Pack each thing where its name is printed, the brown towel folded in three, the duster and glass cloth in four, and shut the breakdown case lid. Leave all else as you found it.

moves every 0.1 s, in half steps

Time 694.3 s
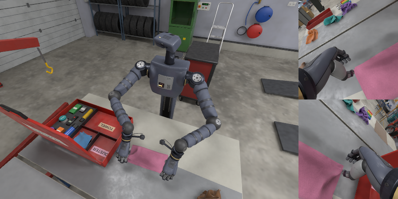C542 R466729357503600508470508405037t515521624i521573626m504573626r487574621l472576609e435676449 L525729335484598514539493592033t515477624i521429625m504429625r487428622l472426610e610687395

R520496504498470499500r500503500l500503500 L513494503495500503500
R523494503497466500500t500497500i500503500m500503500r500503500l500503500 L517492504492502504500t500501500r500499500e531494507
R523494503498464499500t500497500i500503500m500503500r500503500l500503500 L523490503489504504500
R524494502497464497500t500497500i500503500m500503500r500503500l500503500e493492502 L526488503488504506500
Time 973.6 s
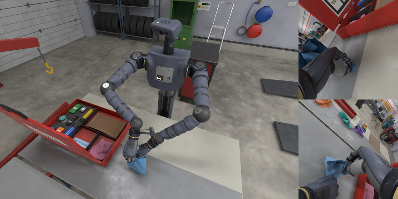C542 R479706345500600500470500405002t516541623i521557625m504558625r487554622l473555610e433641427 L484742366484598494594517530001t515461624i521444625m504445625r487445622l473442609e574646379

R498496496 L499512502t501506502
R498496496 Lr500499499
R497496495
R497494495m500499500
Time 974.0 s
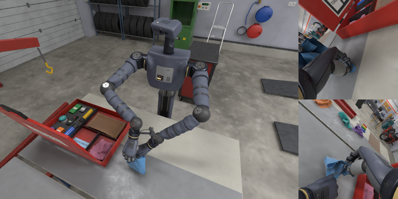C542 R478705344499600500470500405002t516540623i521557625m504558625r487553622l473555610e433641427 L484741366484598494594517530001t515461624i521444625m504445625r487444621l473442609e574646379

R498494493t500503499
R498494493i500498499 Lr501500501
R498494493
R497494495
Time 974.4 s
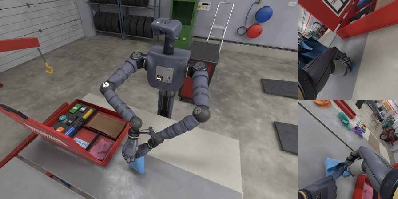C542 R478704343500600500470500405002t515540623i521556625m504558625r487553622l473555610e433640427 L484741366484598494594517530001t515461624i521444625m504445625r488444621l473442609e574646379

R497494495
R497494495 Lr499500500
R498496493 Lt502506502
R498496493
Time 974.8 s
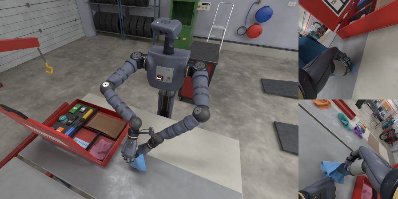C542 R478702342499600500470500405002t516540623i521556625m504558625r487553622l473555610e433640427 L484741366484598494594517530001t515461624i521444625m504445625r488444621l473442609e574646379

R497496495
R497496495
R497496495
R498494493 Lt501507501
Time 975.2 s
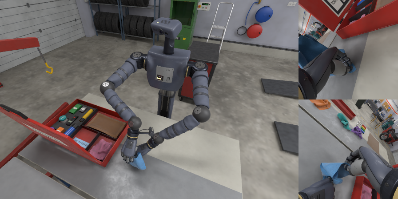C542 R477701342500600500470500405002t516540623i521556625m504558625r487553622l473555610e433639427 L484741366484598494594517530001t515461625i521444625m504445625r487444621l473442609e574645379

R498494493
R497496495 L502512501
R498498496
hold
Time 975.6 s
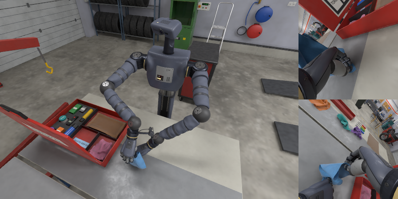C542 R477700341500600500470500405002t516540623i521556625m504558625r487553622l473555610e433639426 L484741366484598494594517530002t515462624i521444625m504445625r487444621l473442609e574646379

R500500497 L500512503
R498500499
Lt501507502
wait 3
R500502497
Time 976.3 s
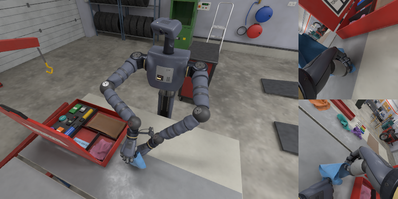C542 R477699341500600500470500405002t516540623i521556625m504558625r487553622l473555610e433638426 L484741366484598494594517530002t515462624i521444625m504445625r487444621l473442609e574646379

R498504496 Lt502507503
hold
L502514501
L502514501
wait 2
L502512501t501507501i500501500r500501500l500501500
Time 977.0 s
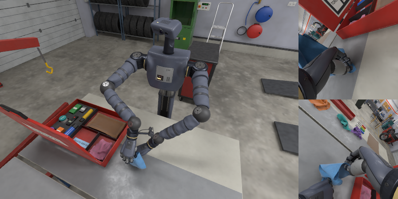C542 R477700340500600500470500405002t516540623i521556625m504558625r487553622l473555610e434639426 L484741366484598494594517530001t515461625i521445625m504445625r487444621l473442609e574645379

Rt500506498i500497499 L503510503t501508501i500500501m500499500r501500500l500500501
Ri500496499m500498499 L502504504t501509501i500499500r500499500l500499500
Rt500506498 L505496507t501510501
L509488508t501510501i500498500m500498500r500498500l500498500
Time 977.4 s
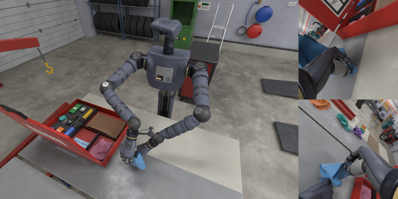C542 R477700340500600500470500405001t516541623i521556625m504558625r487553622l473555610e434639426 L484741367484599494594517530007t516466625i521444625m504444625r488443621l473442609e575645378

L512480507500500503500i500498500
R502498501 L515476510499500504500t499499499i500497500m500497500r500497500l500497500
L527476514498500506500t499495499
L539476516498500509500t499496499i500497500m500497500r500497500l500497500
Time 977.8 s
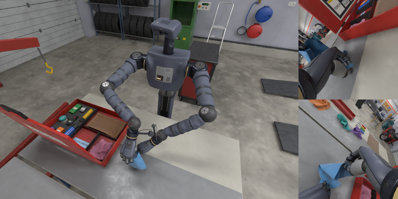C542 R477700340500600500470500405001t516541623i521556625m504558625r487553622l473555610e434639426 L489735369480598493593521530012t515469625i521441625m504441625r488440621l473439609e582643377

R499496502 L547478518498500509500
R500490503 L550476517497500510500t500501500i500497500m500497500r500497500l500497500
R498478506 L549476519498502512500
R494470508500502500500 L549478519498502512500t500503500i500497500m500497500r500497500l500497500
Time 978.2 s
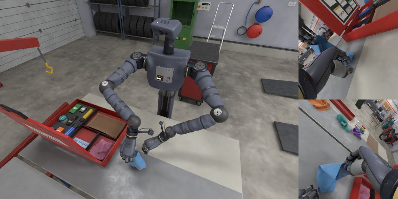C542 R476697341500600500470500405001t516541623i521556625m504558625r487553622l473555610e433638427 L499730373473596492591529529016t515469625i521438625m504438625r488437621l473435609e599646379

R492462509 L547478518497500510500
R492458509e489474504 L546478516497498510500t500503500i500497500m500497500r500497500l500497500e568512524
R494458511e489472504 L546480514498498512500r500498500e569514530
R494458511500502500500 L545482511497498513500t500502500i500498500m500498500r500498500l500498500e571518537
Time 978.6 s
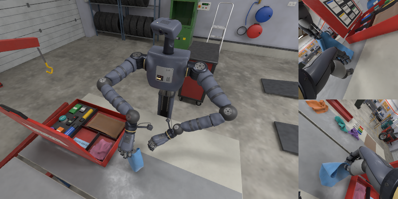C542 R475689343500600500469500405001t516541623i521556625m504558625r487553622l473555610e430633428 L508726376466593489589536529021t515471625i521435625m504435625r488434621l473432609e615649385

R495458509 L544484510496496512500
R495458509 L541484510496496512500t500502500i500498500m500498500r500498500l500498500
R494458511501502498500 L542484508497496513500i500499500
R492456509 L542486508497496513500t500502500i500498500m500498500r500498500l500498500
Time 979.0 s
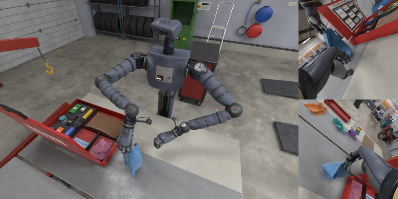C542 R474678345500600500468500405001t516541623i521556625m504558625r487553622l473555610e427628429 L518721378457589485584546531025t515473625i521433625m504433625r488432622l473430609e629653394

R494458511502502501500 L542486508494496513500
R494458511 L541484507494496513500t500502500i500498500m500498500r500498500l500498500
R494458511 L541484507496496512500r500499500
R495464509e492476507 L538486507497496510500e524512537
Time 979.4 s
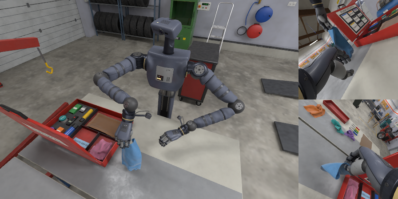C542 R473669347499600500467500406001t516541623i521556625m504558625r487553622l473555610e426624430 L527718379450584480578554531029t515475625i521431625m504431625r488430622l473428609e641658408

R495472506500502500500 L526490506498496509500e528516548
R496484502 L516492503498498506500
R499492502
hold
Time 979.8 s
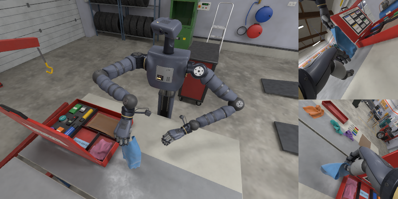C542 R472666348499600500466500406001t515541623i521556625m504558625r487553622l473555610e425621431 L530716380447582478576557531029t515475625i521431625m504431625r488430622l473428609e646660415

hold
L500500500
R500500500
hold
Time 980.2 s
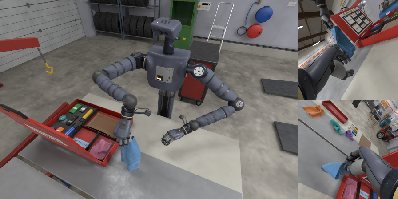C542 R472666348500600500466500406001t516541623i521556625m504558625r487553622l473555610e425621431 L530717380447582479576557531029t515475625i521431625m504431625r488430622l473428609e646660415

hold
hold
hold
hold
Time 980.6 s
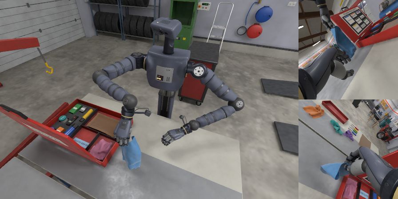C542 R472666348500600500466500406001t516541623i521556625m504558625r487553622l473555610e425621431 L530717380447582479576557531029t515475625i521431625m504431625r488430622l473428609e646660415

hold
hold
hold
R500498503
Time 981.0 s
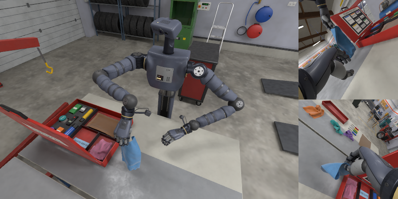C542 R472666348499600500466500406001t516541623i521556625m504558625r487553622l473555610e425621431 L530717380447582478576557531029t515475625i521431625m504431625r488430622l473428609e646660415

hold
hold
hold
hold
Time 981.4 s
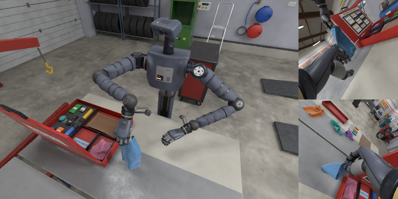C542 R472666348500600500466500406001t516541623i521556625m504558625r487553622l473555610e425620431 L530716380447582478576557531029t515475625i521431625m504431625r488430622l473428609e646660415

hold
hold
hold
hold
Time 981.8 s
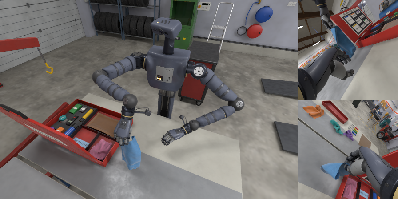C542 R472666348500600500466500406001t516541623i521556625m504558625r487553622l473555610e425620431 L530717380447582478576557531029t515475625i521431625m504431625r488430622l473428609e646660415

hold
hold
hold
hold
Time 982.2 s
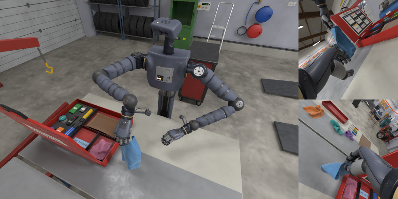C542 R472666348500600500466500406001t515541623i521556625m504558625r487553622l473555610e425620431 L530717380447582478576557531029t515475625i521431625m504431625r488430622l473428609e646660415

hold
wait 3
R499498502
R497494503 L500498500t500501500r500499500
R495488509 L500494500
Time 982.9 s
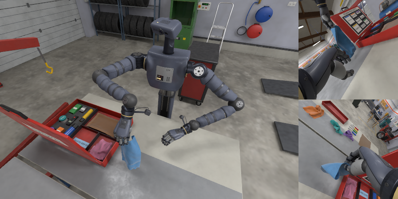C542 R472665349500600500466500406001t516541623i521556625m504558625r487553622l473555610e425620431 L530716380447582478576557531030t515476625i521431625m504431625r488430622l473428609e646660415

R493484512 L500492500i500499500m500499500l500499500
R489478517500502500500 L502490501501500498500
R485472519 L502488501t500501500i500499500
R484468523498502499500 L500486500501500498500
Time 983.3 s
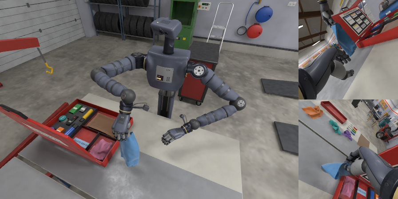C542 R470661352500600500466500406001t515541623i521556625m504558625r487553622l473555610e422618434 L531714380448582479576557532031t515476625i521430625m504430625r488429622l473428609e646657413

R481468526 L501486498i500499500m500499500r500499500l500499500
R477468528501502498500 L501484498500500497500
R475470528 L502484501t501501500i500499500r500499500l500499500
R470476530500502500500 L501484498501500498500r500499500
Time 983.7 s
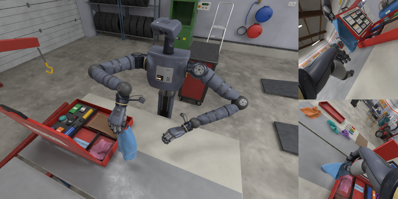C542 R464654358500600500464500407001t515541623i521556625m504558625r487553622l473555610e417616439 L531711379449583479577555532033t515477625i521429625m504429626r488428622l473427609e646653411

R464482532 L503486500503500497500t500502500i500499500m500499500r500499500l499499500
R455488533 L503484500t500501500
R450492534 L501484498500500497500t500501500i500499500r500499500l500499500
R445496536 L500484500l500499500
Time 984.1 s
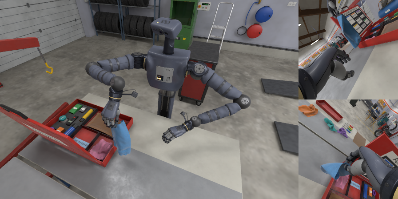C542 R454651366500600499464499407001t515541623i521556625m504558625r487553622l473555610e410616448 L531707379451585480578553532035t515478625i521428625m503428626r487427622l473426609e647649409

R444500537 L500484500501500498500t500501500i500499500m501499500r500499500l500499500
R441502538e470498556 L503484500l500499500
R441500538 L503484497501500498500t500501500i500499500m500499500r500499500l500499500
R441500538502502501500 L501484498500500497500t500501500
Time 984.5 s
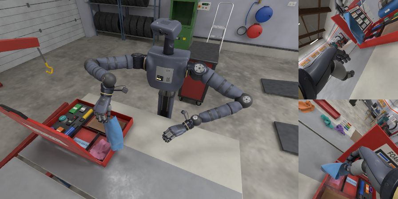C542 R442651374500600500463500407001t515541623i521556625m504558625r487553622l473555610e403616460 L532704379452585480579552533037t515479624i521427625m504427626r487426622l473424609e647645407

R443500536 L500484500500500497500t500501500i500499500m500499500r500499500l500499500
R443502536 L500484500503500497500t500501500
R443500536 L498484499503500497500t500501500l500499500
R441500538 L493482499
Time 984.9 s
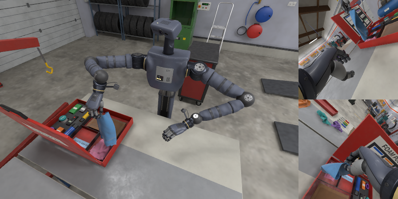C542 R429652382500600500463500407001t515541623i521556625m504558625r487553622l473555610e399618473 L532701379453586481580550533039t515480624i521426625m504426626r487426622l473424609e647641405

R441500538 L490480500503498497500
R443500539 L487480500502498494500
R444500537 L484480500502498494500
R443502536e493502559 L480478499502496494500
